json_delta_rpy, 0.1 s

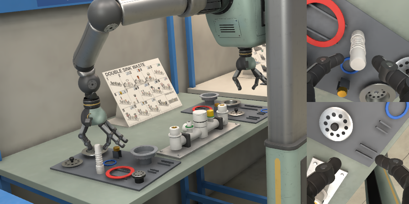R 268 -360 153, 0 0 -100, -82 -57 0, 46, tips 0 -32 145, 23 102 129, 0 31 147, -23 101 131. L 400 478 112, 0 0 -100, 85 53 0, 37, tips 0 29 145, 23 -99 132, 0 -27 146, -23 -100 131. Base. Camera -762 1426 641, 65 -71 -25, -75 -66 -9

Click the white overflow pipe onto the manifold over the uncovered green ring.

{"left": {"position": {"x": -0.2, "y": 0.0, "z": -0.5}, "grip": 0.29, "thumb": {"thumb_x": 0.0, "thumb_y": -1.6, "thumb_z": 0.0}, "middle": {"middle_x": 0.0, "middle_y": 1.6, "middle_z": 0.0}}}
